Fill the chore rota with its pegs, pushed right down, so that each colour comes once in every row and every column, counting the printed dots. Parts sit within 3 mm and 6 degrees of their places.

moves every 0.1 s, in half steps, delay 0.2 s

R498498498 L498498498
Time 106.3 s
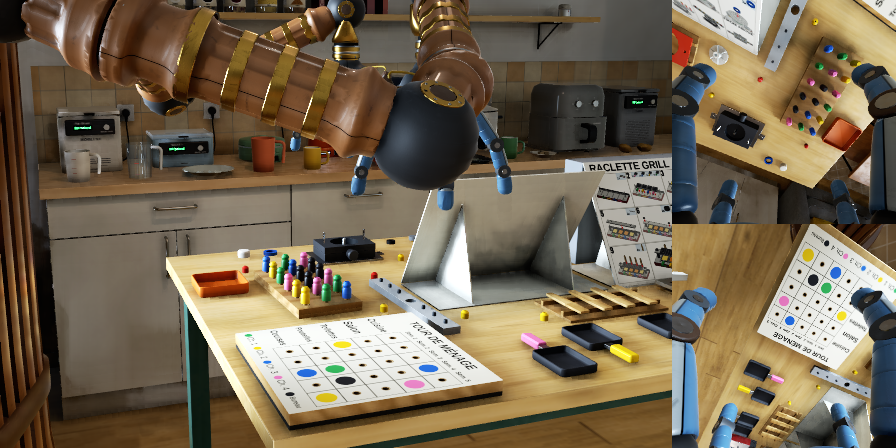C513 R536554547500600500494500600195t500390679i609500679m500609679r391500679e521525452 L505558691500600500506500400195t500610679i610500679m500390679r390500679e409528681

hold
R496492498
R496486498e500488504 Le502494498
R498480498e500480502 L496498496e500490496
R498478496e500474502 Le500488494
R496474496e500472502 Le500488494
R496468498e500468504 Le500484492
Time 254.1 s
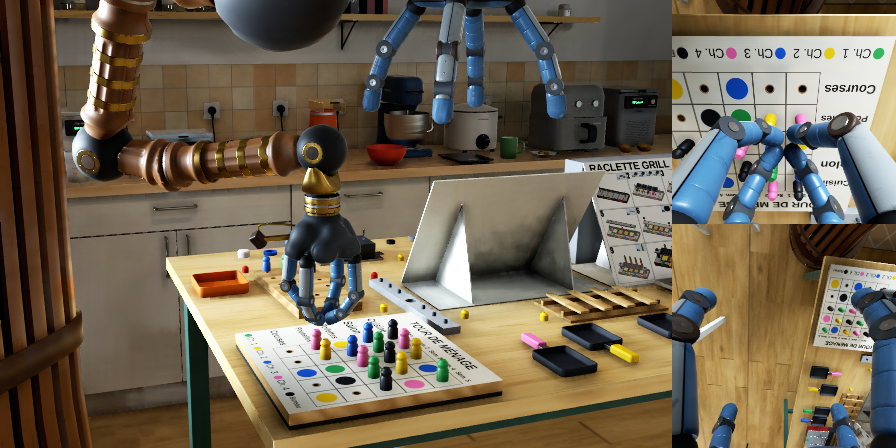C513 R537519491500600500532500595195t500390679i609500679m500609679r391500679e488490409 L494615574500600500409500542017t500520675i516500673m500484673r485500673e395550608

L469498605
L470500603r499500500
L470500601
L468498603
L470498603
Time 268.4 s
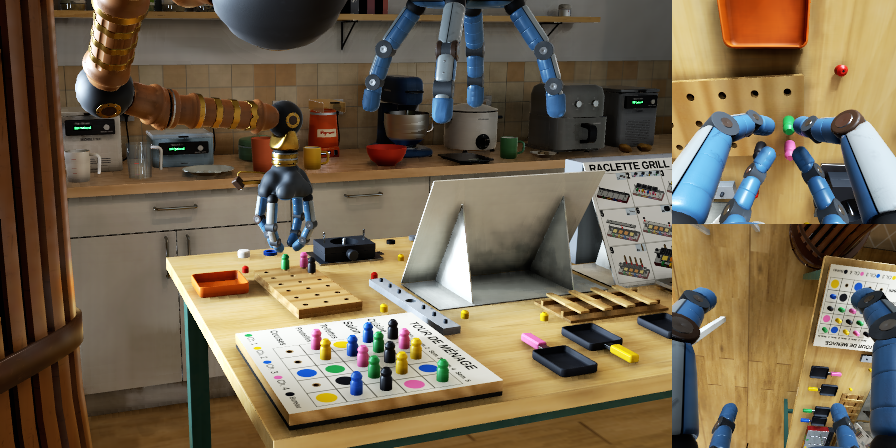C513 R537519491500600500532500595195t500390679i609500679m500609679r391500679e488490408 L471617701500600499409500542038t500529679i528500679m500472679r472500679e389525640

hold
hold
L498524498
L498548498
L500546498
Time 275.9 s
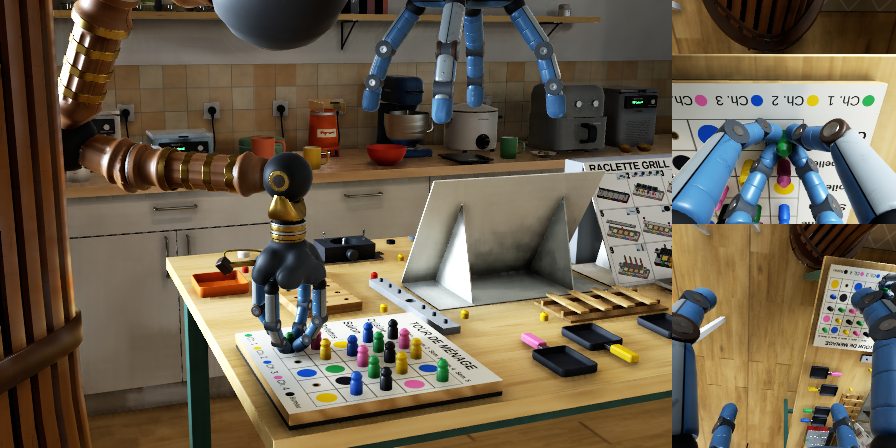C513 R537519491500600500532500595195t500390679i609500679m500609679r391500679e488489409 L480627573500600500409500542013t500516678i516500678m500483678r483500678e381546603

Lt500502499m500498499r498500499
Lt500510500i510500500m500490500r491500500
Lt500511501i510500501m500490501r490500501
Lt500507501r493500501
Lt500503501m500497501r497500501
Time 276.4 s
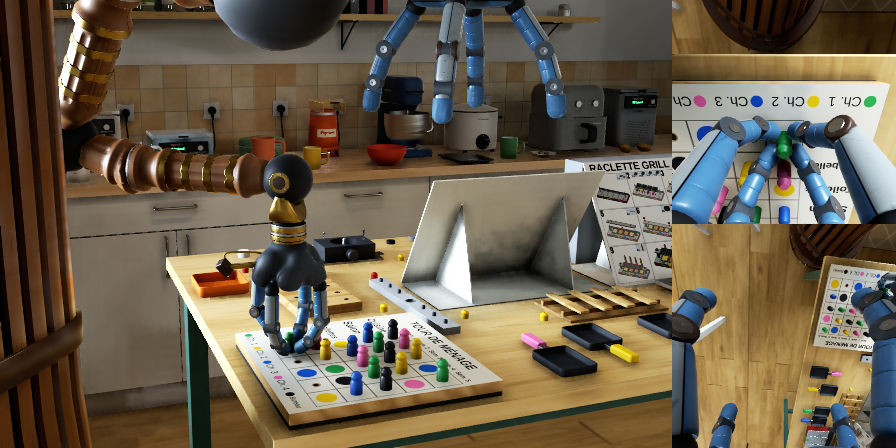C513 R537519491500600500532500595195t500390679i609500679m500609679r391500679e488489409 L480628573500600500409500542023t500522678i521500677m500479677r479500677e381546603

L498488500t500502501
L498464500
L497444512
L498434536t500499500
L501446564
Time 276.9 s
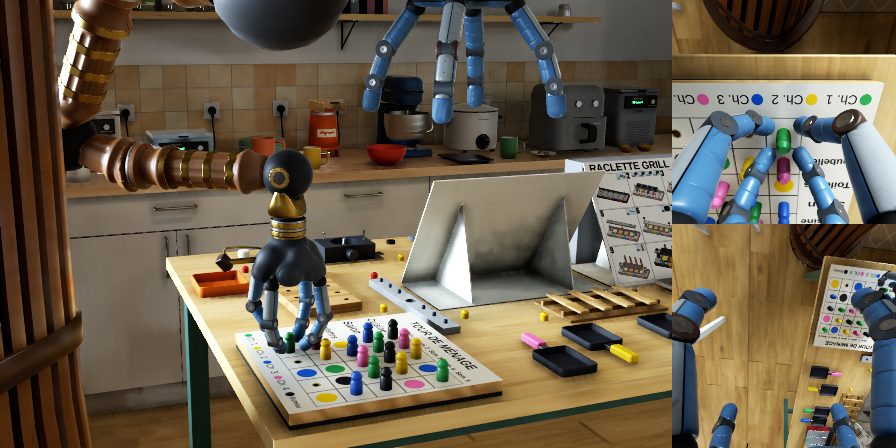C513 R537519491500600500532500595195t500390679i609500679m500609679r391500679e488489409 L480624574500600500409500542038t500529679i528500678m500472678r472500678e381545603

L502470588
L502488602
L503496606
L503498606
L501500604e505494520
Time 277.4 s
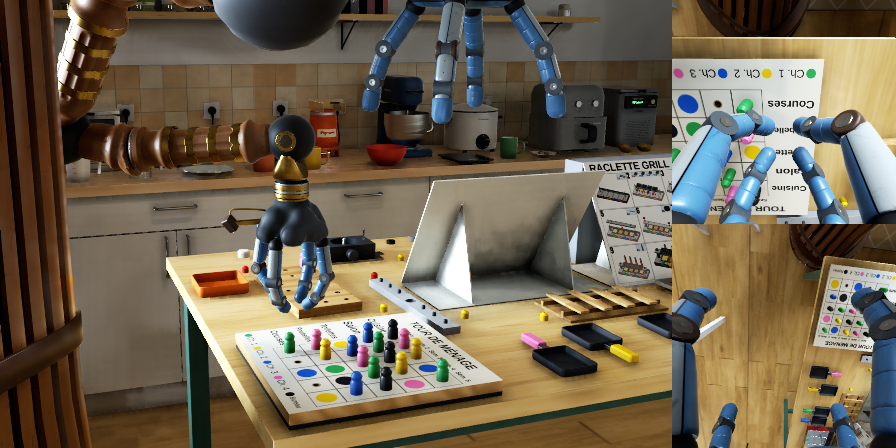C513 R537519491500600500532500595195t500390679i609500679m500609679r391500679e488489409 L481613592500600499409500542037t500528679i528500678m500472678r472500678e378543606

L502498602
L501498604
L501498604
L504498602
L504498602
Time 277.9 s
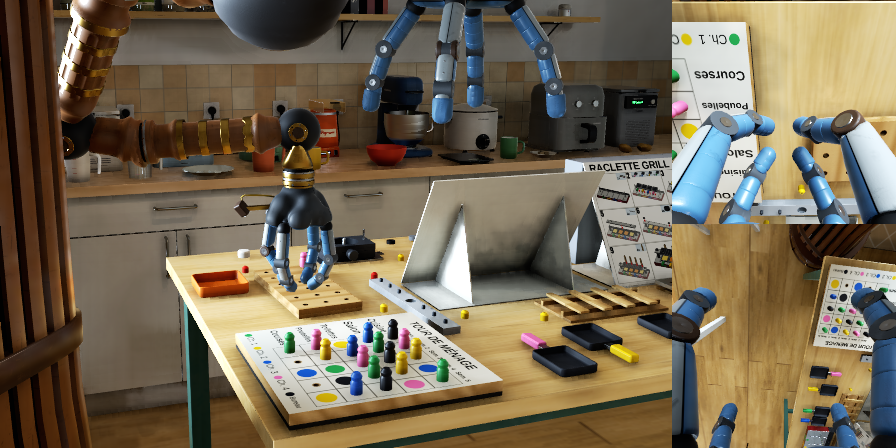C513 R537519491500600500532500595195t500390679i609500679m500609679r391500679e488490409 L482613621500600499409500542037t500528679i528500678m500472678r472500678e379541610

L501498604
L501498604
L501498604
L501498604
L501498604
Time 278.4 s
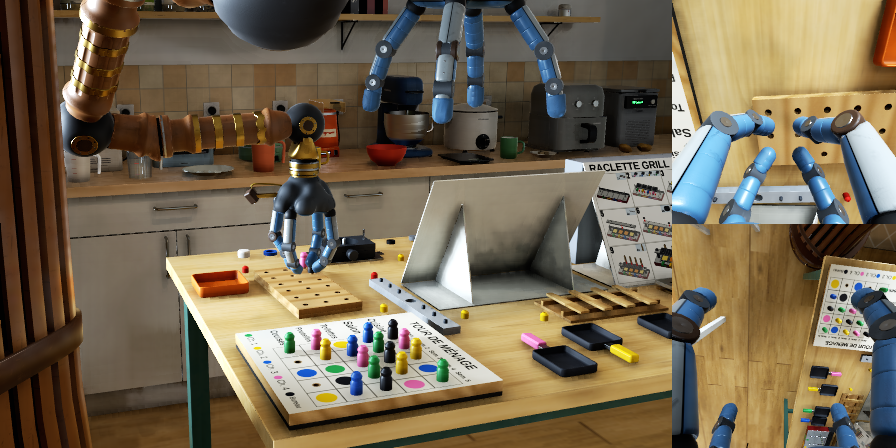C513 R537519491500600500532500595195t500390679i609500679m500609679r391500679e488490409 L484613650499600499409500542037t500528679i528500678m500472678r472500678e385541618

L501498604
L501500604
L502504598
L500510588
L501514568
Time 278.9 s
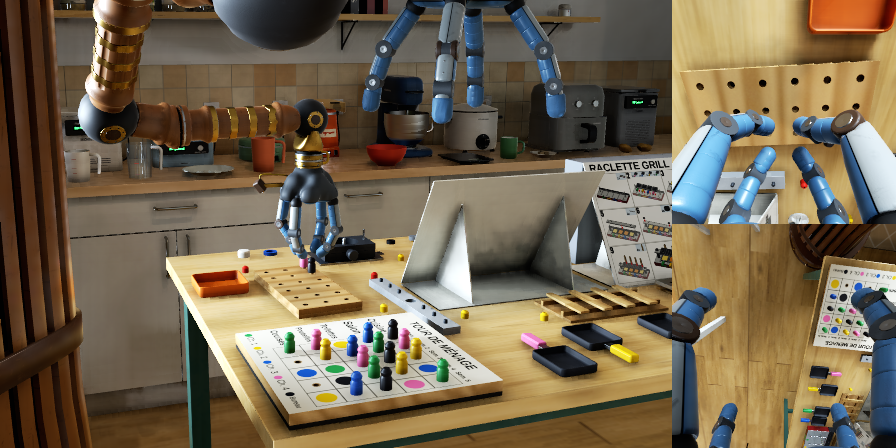C513 R537519491500600500532500595195t500390679i609500679m500609679r391500679e488490409 L485613679499600499409500542037t500528679i528500678m500472678r472500678e393536631

L498514542
L497510520
L496504506
L498498500
hold
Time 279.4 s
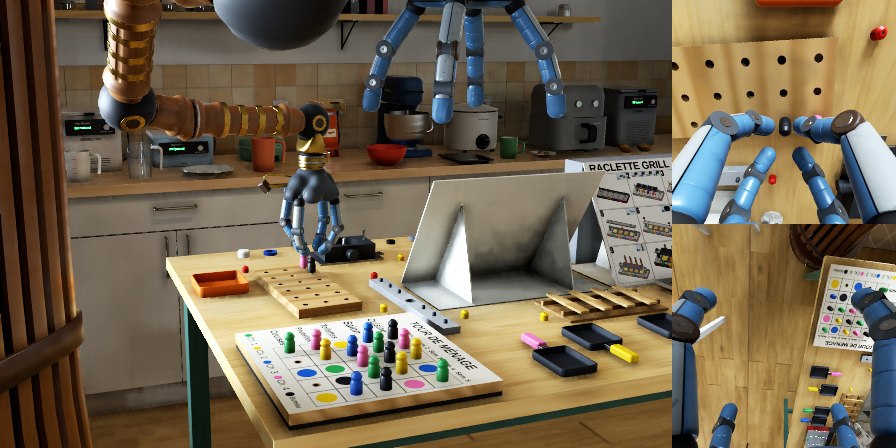C513 R537519491500600500532500595195t500390679i609500679m500609679r391500679e488490408 L486617695500600499409500542037t500528679i528500678m500472678r472500678e399532639

hold
L498526500
L500550500
L498548498
L498528498
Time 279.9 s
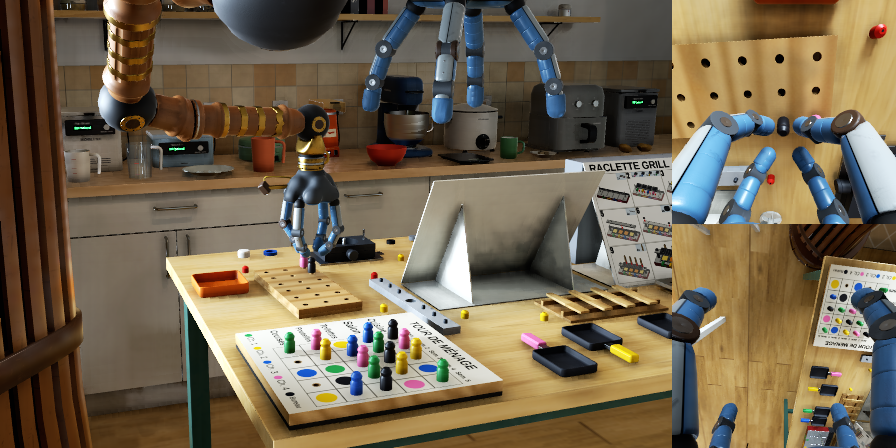C513 R537519491500600500532500595195t500390679i609500679m500609679r391500679e488490409 L486619695500600500409500542037t500528679i528500678m500472678r472500678e400532638

L496512498
hold
hold
hold
Lt500497500i498500500m500502500r502500500
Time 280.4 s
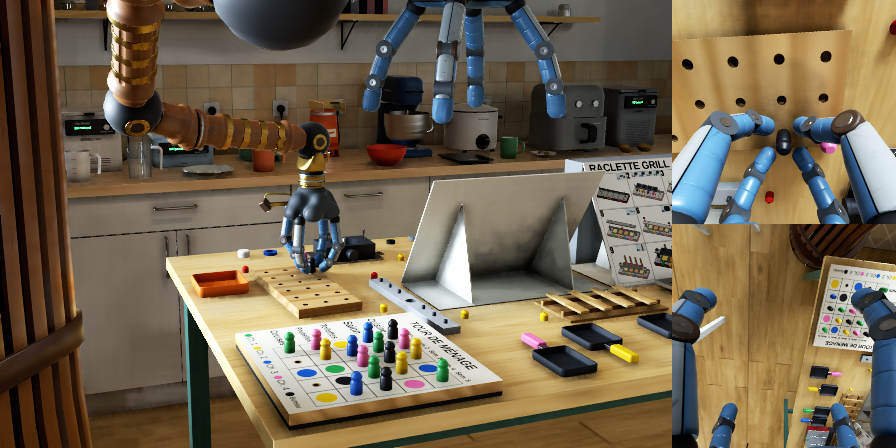C513 R537519491500600500532500595195t500390679i609500679m500609679r391500679e488490408 L486627695500600500409500542037t500528679i528500678m500472678r472500678e402534637

Lt500492500i493500500m500507500r507500500
Lt500488500i489500500m500511500r511500500
Lt500490500i488500500m500511500r511500500
Li495500500m500505500r505500500
Lt500499500i498500500m500501500r502500500
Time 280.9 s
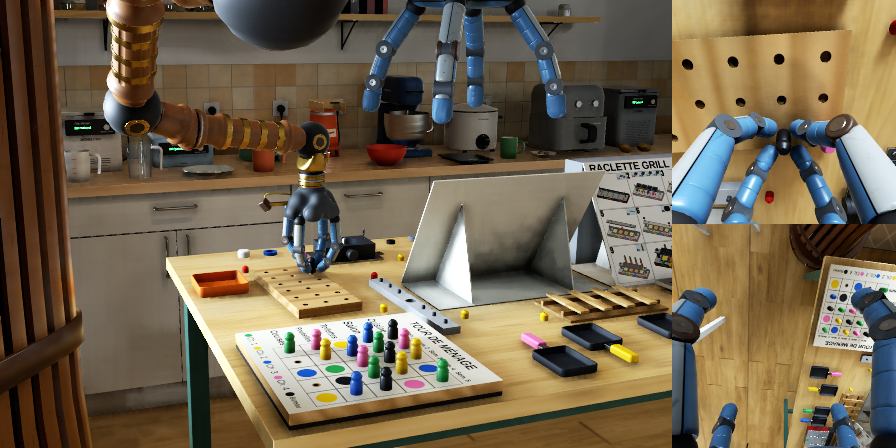C513 R537519491500600500532500595195t500390679i609500679m500609679r391500679e488490409 L486627695500600500409500542028t500523679i525500679m500475679r476500679e402534637

Lt500490494i487500492m500513492r512500493
Lt500483489i476500484m500525484r523500485
L498494500
L498476500t500489494i484501491m501517490r515499491
L498454496t500488493i483501490m501519489r516499490
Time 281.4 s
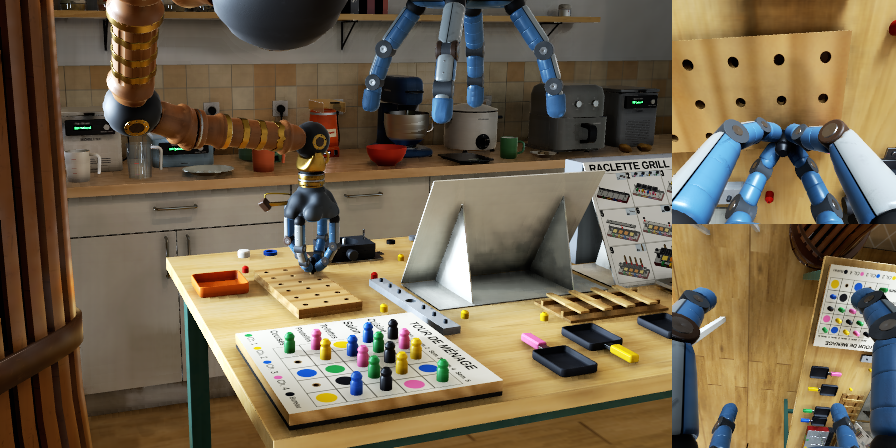C513 R537519491500600500532500595195t500390679i609500679m500609679r391500679e488490408 L486627695500600500409500542013t500515678i516499678m499482678r484501678e402534637

L497430488r517499490
L497418474t500487492i481501489m501521488r518499489
L497438440t500485491i479501487m501523486r521499487
L496468408t500483490i476501485m501526484r523499485
L497490392t500482489i475501484m501527483r525499484e476532449
